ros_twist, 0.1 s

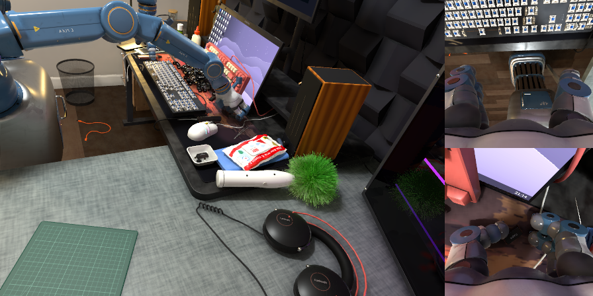R 764 -162 20, 56 -7 -83, 25 -93 25, 28, tips 0 -25 107, 15 25 110, -16 25 110. L 494 85 176, 0 0 -100, 0 -100 0, 115, tips 0 72 116, 15 -71 117, -15 -71 117. Camera 215 -976 583, 43 67 -60, 89 -43 16

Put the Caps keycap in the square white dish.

right_twist: {linear: {x: -0.012, y: 0.005, z: 0.000}, angular: {x: 0.00, y: 0.00, z: 0.00}}
right_gripper: {position: 0.030}
right_thumb: {thumb_x: 0.000, thumb_y: 0.000, thumb_z: 0.000}
right_index: {index_x: 0.000, index_y: 0.000, index_z: 0.000}
right_middle: {middle_x: 0.000, middle_y: 0.000, middle_z: 0.000}
left_twist: {linear: {x: 0.000, y: 0.000, z: 0.000}, angular: {x: 0.00, y: 0.00, z: 0.00}}
left_gripper: {position: 0.115}
left_thumb: {thumb_x: 0.000, thumb_y: 0.000, thumb_z: 0.000}
left_index: {index_x: 0.000, index_y: 0.000, index_z: 0.000}
left_middle: {middle_x: 0.000, middle_y: 0.000, middle_z: 0.000}
